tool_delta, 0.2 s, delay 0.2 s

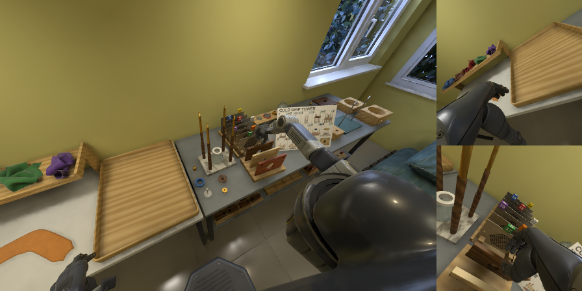R 249 599 622, -1 100 0, -38 0 93, 26, tips 15 27 124, 21 67 126, 4 68 125, -13 68 122, -28 70 109. L -384 609 28, -9 99 10, 67 13 -73, 96, tips 15 12 123, 21 -106 124, 4 -106 125, -13 -107 122, -28 -104 102. Base. Head -26 46. Camera 784, 0 72 70, 100 0 0

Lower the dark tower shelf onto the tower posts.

R501500527501500500500t500500501i500500500m500500500r500500500l500500500 L500500500500500500500 B500500500
